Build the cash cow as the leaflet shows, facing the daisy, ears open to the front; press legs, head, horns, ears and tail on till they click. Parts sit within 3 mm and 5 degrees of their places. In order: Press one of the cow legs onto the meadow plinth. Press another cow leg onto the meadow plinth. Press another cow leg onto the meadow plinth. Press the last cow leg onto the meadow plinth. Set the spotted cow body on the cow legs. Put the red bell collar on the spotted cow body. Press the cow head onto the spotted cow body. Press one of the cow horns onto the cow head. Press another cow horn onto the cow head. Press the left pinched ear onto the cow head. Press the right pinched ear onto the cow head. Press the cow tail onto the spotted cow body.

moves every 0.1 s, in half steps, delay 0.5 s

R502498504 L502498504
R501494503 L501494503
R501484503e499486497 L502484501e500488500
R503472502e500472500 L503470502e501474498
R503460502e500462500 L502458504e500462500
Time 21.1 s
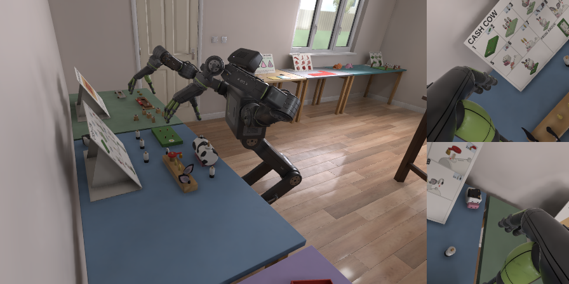C527 R408598573500600500402500480096t515488623i521606624m504606625r487607622l472604602e460581643 L475588466500600500598500521096t515512623i521394624m504394625r487393622l472396602e568572465

R502450504e500456496 L502450504e499456502
R501448503e501454494 L501448503e498454503
R502454501e500458496 L501452503e499458502
R502458501e501460498 L501458503e500460500
R502458504e500460500 L502458504e500462500
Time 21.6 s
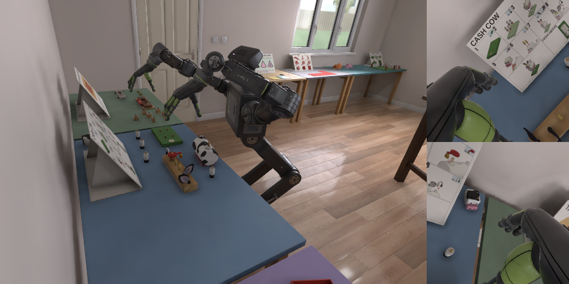C527 R408592573500600500402500480096t515488623i521606624m504606625r487607622l472604602e460575643 L475582466500600500598500521096t515512623i521394624m504394625r487393622l472396602e568566465

R502458504e500460500 L502456504e500462500
R502458504e500460500 L503456502e500460500
R502458504e498460499 L503458502e500460500
R502456504e499460497 L502458504e500460500
R501460503e498462499 L501460503e498462499
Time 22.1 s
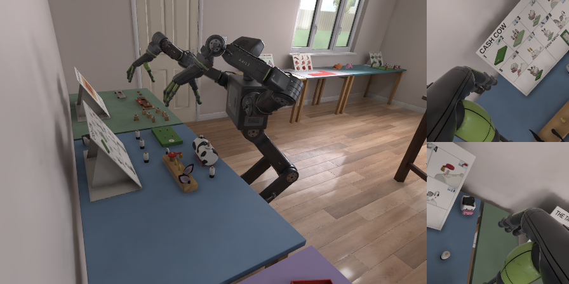C527 R408580573500600500402500479096t515488623i521606624m504606625r487607622l472604602e461563642 L475570466500600500598500521096t515512623i521394624m504394625r487393622l472396602e567554466

R501460503e498460499 L501458503e498460499
R502458504e500458500 L502458504e498460499
R502462504e500462500 L502460504e501462498
R503472502e497470501 L502470504e500470496
R503484502e497484501 Le500484496
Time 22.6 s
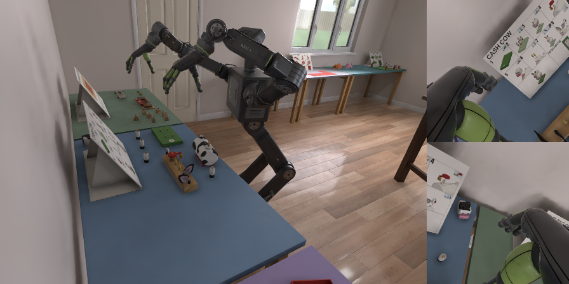C527 R408568573500600500402500480096t515488623i521606624m504606625r487607622l472604602e460552643 L475559466500600500598500521096t515512623i521394624m504394625r487393622l472396602e567543466

hold
L503498502
hold
hold
hold
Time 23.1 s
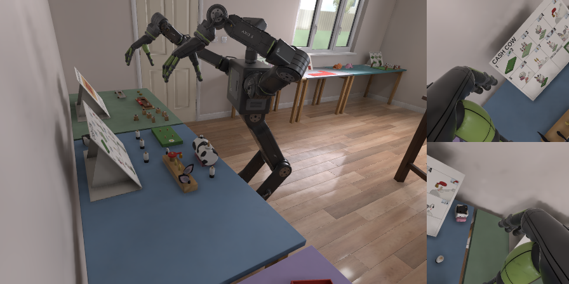C527 R408561573500600500402500480096t515488623i521606624m504606625r487607622l472604602e460543643 L475551466500600500598500521096t515512623i521394624m504394625r487393622l472396602e568534465

Rm500497500
Ri498500500m500480498r500487501l500497502
Ri496500500m501453483r500460494l502476507
Ri495500500m502445459r502439468l506444494
Rm502461454r503450451l507439465
Ri498500500m501485468r502476453l504463454
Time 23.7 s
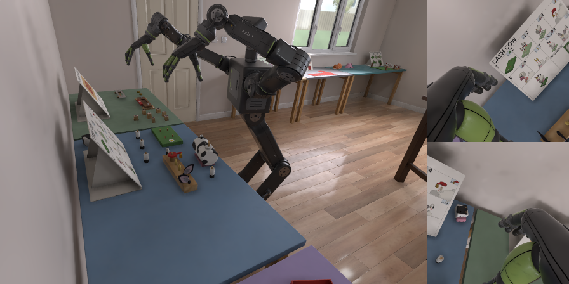C527 R409560573500600500402500480096t515488623i521606624m504606625r487607622l472604602e460543643 L475551466500600500598500521096t515512623i521394624m504394625r487393622l472396602e568534465

Rr501496474l501491465
Rm500500496r500500491l500500488
Rl501500498
Rl501500498 L502496501
Rl501500498 L506498494499498502500
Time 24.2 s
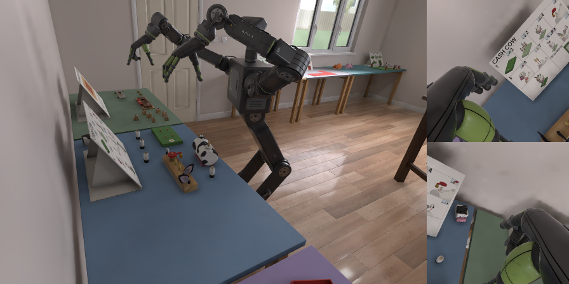C527 R408560573500600500402500480072t515488623i516604624m506545582r490541582l478540584e460543643 L475551466500600500598500521096t515512623i521394624m504394625r487393622l472396602e568534465

L511500486499494502500
Rl500501499 L517504476499490502500e514512497
L523506467501488503500e520514498
L526510462501488503500e522520495
L530514455501486503500e523526493
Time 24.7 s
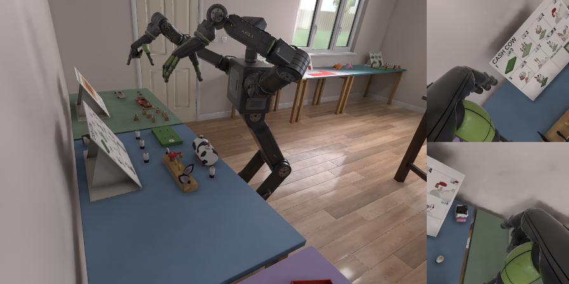C527 R408560573500600500402500480072t515488623i515605624m506544574r490540567l479538561e460543643 L475551466500600500598500521096t515512623i521394624m504394625r487393622l472396602e568535465

L531520451501482503500e524532491
L531528451502482504500e522536490
L528532454502484504500e521542489
L525538456502484501500e515546488
L520542460502484501500e507546488
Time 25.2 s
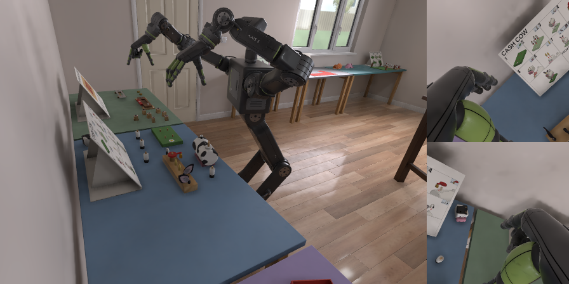C527 R409560573500600500402500480072t515488623i515605624m506544574r490540567l479539560e460543643 L480553456498600500595502531096t515512623i521394624m504394625r487393622l472396602e574540463

L511544467502486501500e503548488
L501542475502490501500e497546489
L494542482502492501500e489544488
L487540490500494500500e480542487
L480534497498496499500e475542487
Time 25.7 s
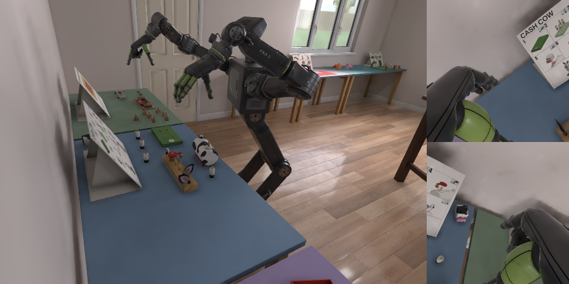C527 R409560573500600500402500480072t515488623i515605624m506544574r490540567l479539560e460543643 L487563442494600503589504546096t515512623i521394624m504394625r487393622l472396602e579553460

L476528501496498500500e472536488
L474520505496498500500e470528491
R502498504 L471514508496500500500
L472510511493500500500
L474504512493500500500
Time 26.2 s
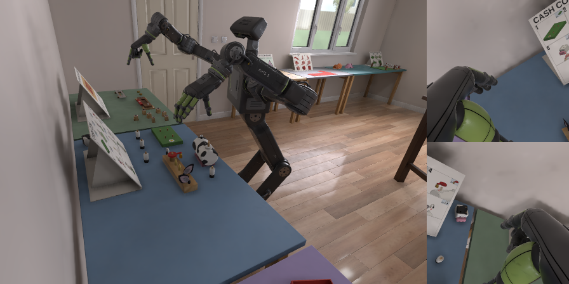C527 R408560573500600500402500480072t515488623i515605624m506544574r490540567l479539560e460543643 L486575436493600504585504553096t515512623i521394624m504394625r487393622l472396602e576565457

L478502512494502501500e476510497
L482500510494502501500e480504497
Re500498496 L488498509e487498499
L493498507497500501500
L498494503
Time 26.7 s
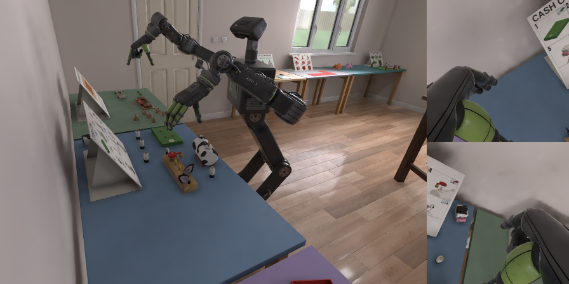C527 R408560573500600500402500480072t515488623i515605624m506544574r490540567l479539560e460543643 L478581437493600499584506554096t515512623i521394624m504394625r487393622l472396602e568571455

hold
hold
hold
hold
L504494505
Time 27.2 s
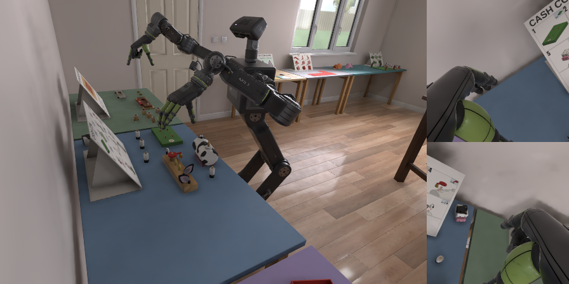C527 R408560573500600500402500480072t515488623i515605624m506544574r490540567l479539560e460543643 L473581439493600495585509553096t515512623i521394624m504394625r487393622l472396602e565571455

hold
L504494505
L502496504
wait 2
R521528478500498500500t500509502i500491502
R540556454500494500500t500512501i500489501
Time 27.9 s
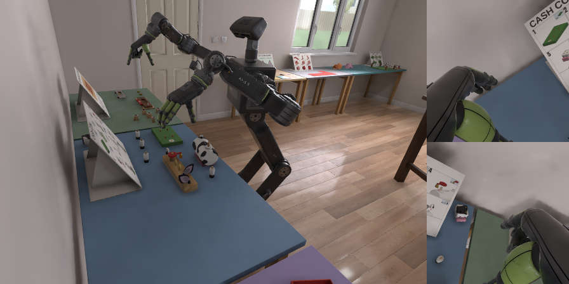C527 R408560573500600500402500480072t515488623i515605624m506544574r490540567l479539560e460543643 L473581439493600495585509553096t515512623i521394624m504394625r487393622l472396602e565571455

R546566444500494500500t500512501i500487501
R545562443500494500500t500511500i500489500
R545562443500494500500t500511500i500488500
R543562442497494501500t500511500i500488500
R542564444498494499500t500511500i500488500
R541564445500494500500t500510500i500490500
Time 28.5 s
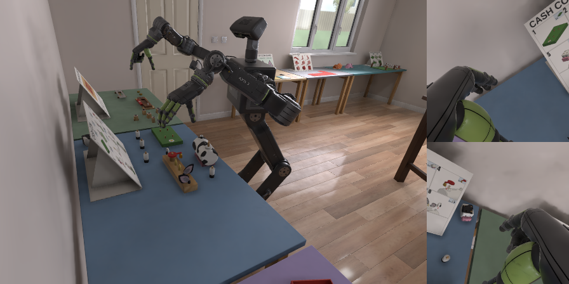C527 R414569566500600500403500477057t515498625i516595625m506544574r490540567l479539560e459547641 L473580439493600495584509553096t515512623i521394624m504394625r487393622l472396602e565571455

R541566445500494500500t500509500i500495500
R543564446500494500500t500501499i500496499r500500499
R545564446499494502500t501512498i501484497m500500498r500500498l500500498
R545564446497494501500t500504499i500495499m500499500r500500499l500500499
R544562447498494499500t501517497i501486497m500500498r500501498l500500498
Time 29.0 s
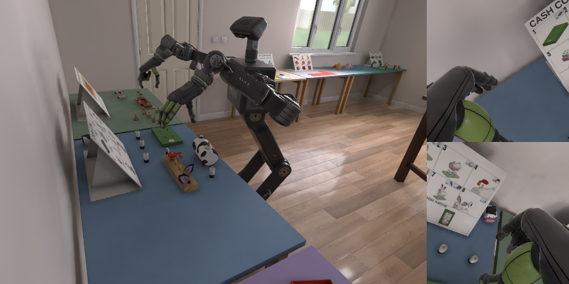C527 R426589548500600500404500471029t515515625i516575626m506544574r490540567l479539560e457554631 L473581439493600495584509553096t515512623i521394624m504394625r487393622l472396602e565571455

R542558448500494500500t499496501i499508502m500500501r500500501l500500501
R539554452500494500500e515534446
R534544460499494502500e513536456
R520526479e509518475
Rl501500500e504506490
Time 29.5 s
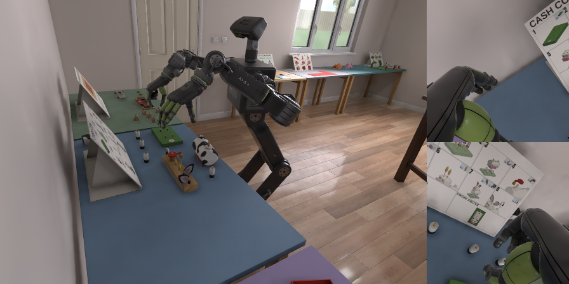C527 R437605534500600500406500466014t516525623i516565624m506543573r490540565l478539559e458562619 L473581439493600495584509553096t515512623i521394624m504394625r487393622l472396602e565571455

R502498504
R502496504
hold
hold
hold
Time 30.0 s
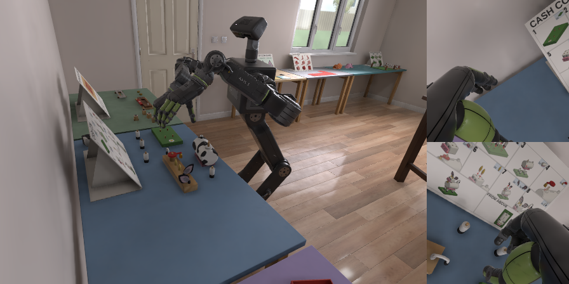C527 R444617523500600500407500462021t515521624i515571626m506544574r490540566l478539560e461569610 L473581439493600495584509553096t515512623i521394624m504394625r487393622l472396602e565571455

R502496504
hold
hold
R502496504
hold
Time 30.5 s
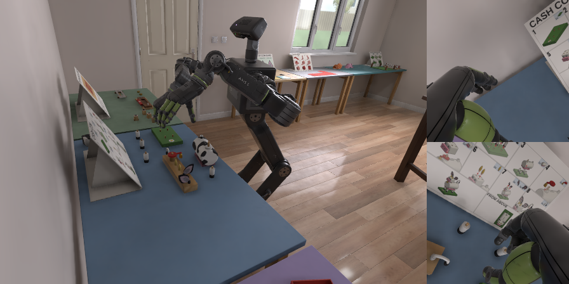C527 R444617523500600500407500462022t515521624i515572626m506544574r490540566l479539560e461569610 L473581439493600495585509553096t515512623i521394624m504394625r487393622l472396602e565571455

B499500503
B497501513
B495502528
R506496502500500500500 L506496502500500500500 B492502542
B490502553
B488503562
B487503568
B486503572
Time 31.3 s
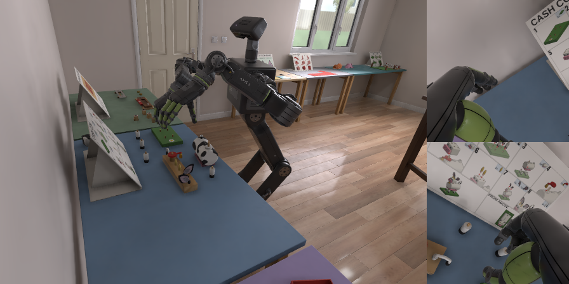C527 R447617520500600500408500460022t515521624i515572626m506544574r490540566l479539560e461569607 L478581437493600495583509555096t515512623i521394624m504394625r487393622l472396602e572571455

B486503571
B487503567
B488503560
B490503552
B492502541
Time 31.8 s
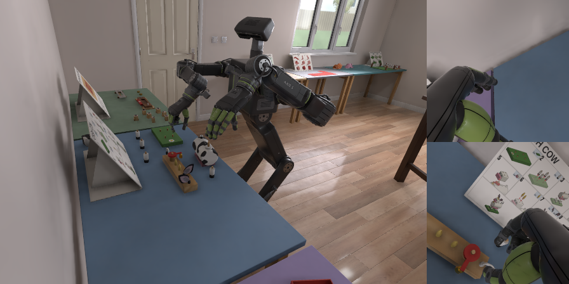C527 R472616498500600500420500440022t515521624i515572626m506544574r490540566l479539560e466568584 L521581424494600494568508572096t515512623i521394624m504394625r487393622l472396602e610571463

B495501527
B498500512
hold
hold
hold
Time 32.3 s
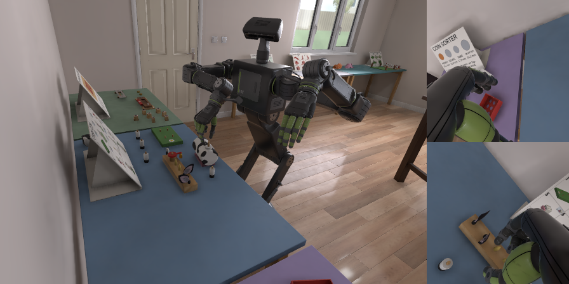C527 R504616481500600500437500422022t515521624i515572626m506544574r490540566l479539560e476569565 L570580421496600493549509587096t515512623i521394624m504394625r487393622l472396602e642571478

hold
hold
hold
hold
hold
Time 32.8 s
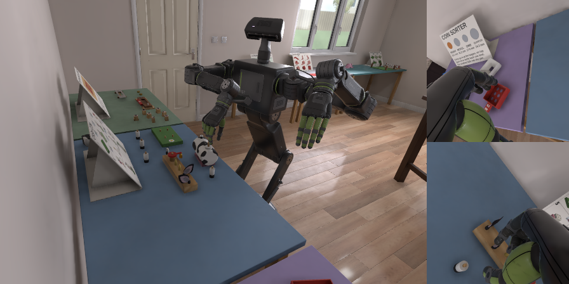C527 R506617480500600500438500421022t515521624i515572626m506544574r490540566l479539560e477569564 L573581421496600493547508588096t515512623i521394624m504394625r487393622l472396602e644571480

R497532504
R497564504
R497576504
R496572502
R499564503e508558498
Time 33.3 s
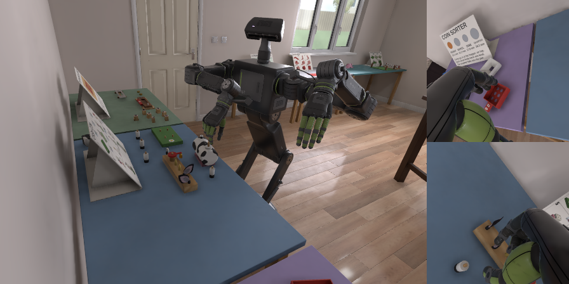C527 R506616480500600500439500421022t515521624i515572626m506544574r490540566l479539560e477569563 L573581421496600492547508588096t515512623i521394624m504394625r487393622l472396602e644571480

R502554504e509560500
R502530504
R502508504
R499498503
hold
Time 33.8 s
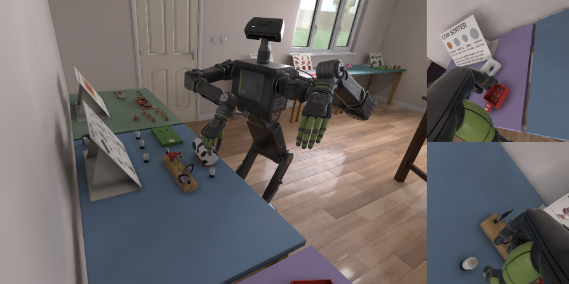C527 R506636480500600500439500421022t515521624i515572626m506544574r490540566l479539560e477580564 L573581421496600493547508588096t515512623i521394624m504394625r487393622l472396602e645571480

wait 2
R499520503
R499540503
R500546504
R500540504e512536501
R500534504e511540503
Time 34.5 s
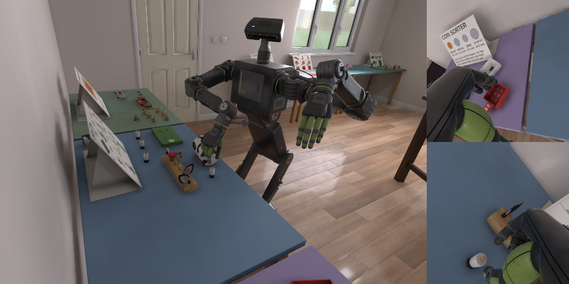C527 R506640480500600500439500421022t515521624i515572626m506544574r490540566l479539560e477584564 L573580421496600492547509588096t515512623i521394624m504394625r487393622l472396602e644572480

R500524504e510532501
R500512504e508516498
Re505506497
hold
hold
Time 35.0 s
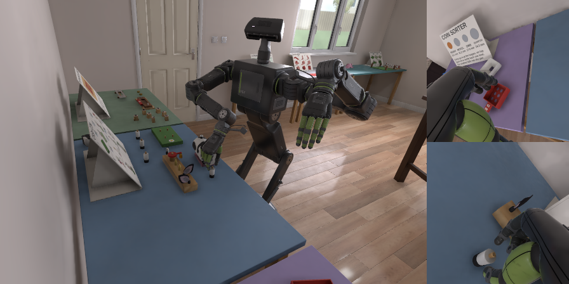C527 R506650480500600500439500421022t515521624i515572626m506544574r490540566l479539560e479592565 L573580421496600492547508588096t515512623i521394624m504394625r487393622l472396602e645571480

Rt501506500i500494500
hold
Rt500505500i500493500
Rt500504500i500493500
Rt499504500i500493500
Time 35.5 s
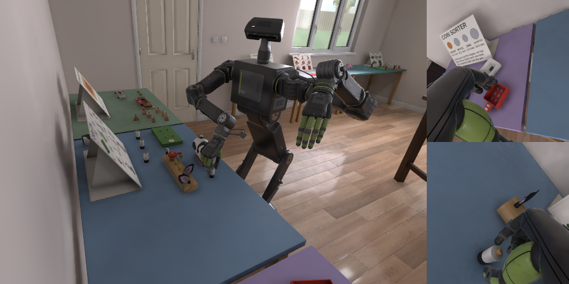C527 R506653480500600500438500421022t515521624i515572626m506544574r490540566l479539560e479594565 L573581421496600493547508588096t515512623i521394624m504394625r487393622l472396602e644572480

Rt500504500i501493500
Rt500503499i500494498
Rt501510497i501489496m500500498r500501498l500500498
Rt502517495i503484494m500500497r500500497
Rt502519495i503484494m500500497r500500497l501500497
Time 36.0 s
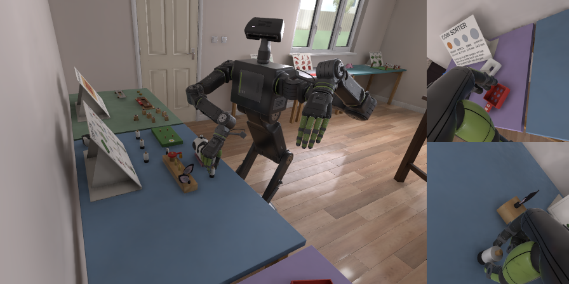C527 R506653480500600500438500421011t515527624i515563626m506544574r490540566l479539560e479594565 L573580421496600492547508588096t515512623i521394624m504394625r487393622l472396602e644572480

Rt502519495i503483494m500500497r500500497
Rm500500497r500500497l501501497
Rm500500497r500500497
Rm500500497r500500497l500500498
Rm500500497r500501497l500500498
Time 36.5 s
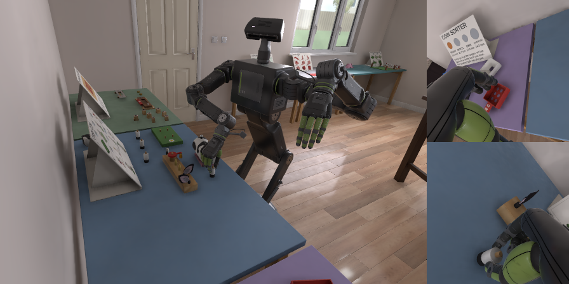C527 R506653480500600500438500421008t515529624i516560626m506544571r490540563l479539557e479594565 L573581421496600492547508588096t515512623i521394624m504394625r487393622l472396602e644572480

hold
R499490503m500500497r500501498l500501498
R497478504500502500500
R488446504500506500500
R481416506500508500500t503518494m500501498r499501499l500501499
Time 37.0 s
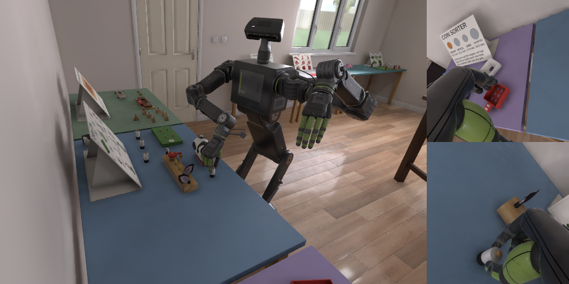C527 R506653480500600500438500421008t515529624i516560626m506544567r490540560l479540554e479594565 L573581421496600492547508588096t515512623i521394624m504394625r487393622l472396602e644572480

R473400510500510500500
R468398513500510500500
R464404522500510500500t502517495r500501499
R455416534500510500500e468438522
R442436547500510500500
